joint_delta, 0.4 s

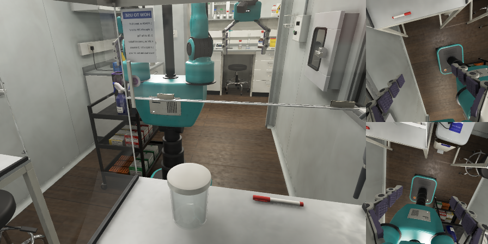R joints -25 6 111 0 90 25, 430 12 357, 0 0 -100, 0 -100 0, 116. L joints 33 -6 105 0 90 -33, 349 389 386, 0 0 -100, 0 -100 0, 116. Torso joints 255. Camera 1200 374 491, -89 -22 -40, -23 97 -3

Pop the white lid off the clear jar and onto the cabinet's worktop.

R500502506500501500500 L500501506500501500500 T494
